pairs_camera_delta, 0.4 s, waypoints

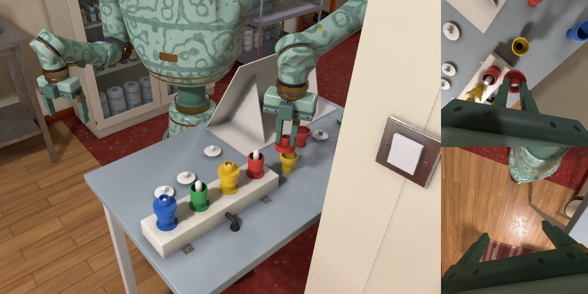R -450 -95 1125, 1 80 60, 94 21 -28, 110. L 155 -20 904, 1 81 59, 93 22 -31, 23. Base. Camera 675, -1 -80 -60

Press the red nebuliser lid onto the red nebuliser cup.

R: position x=+0 y=+0 z=+0 | L: position x=-69 y=-23 z=-17 rotation rx=+0.3 ry=+0.0 rz=+0.1 grip=-11 | base forward=+0 left=+0 turn_left=+0.0
